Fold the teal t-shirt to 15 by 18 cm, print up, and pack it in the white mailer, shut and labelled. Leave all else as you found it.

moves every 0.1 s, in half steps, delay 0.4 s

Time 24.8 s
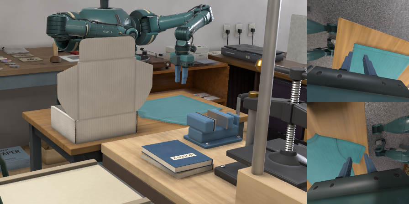C516 R475624750501600499440501580036e407560719 L532624773500600501561501421032e561555842

R501530498500498500500 L499530497
R500532500 L499534497e500510493
R499534497 L501534498e500510493
R499534497 L501534498e500510493
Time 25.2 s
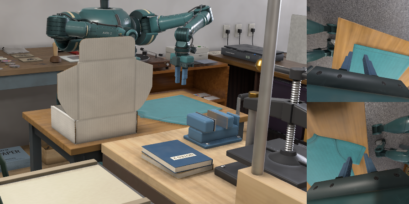C516 R475626750501600499440501580036e407562719 L532626773500600501561501421032e561557841

R499532497 L499532497
R498528499 L501528498
R498522499 L500522500
R500512500 L500512500
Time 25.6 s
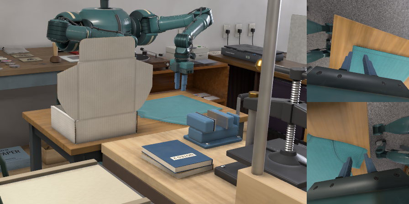C516 R474634749500600499439501579036e408565719 L532633773500600501561501421032e561559839

L500504500
L500500500500500500497
hold
hold
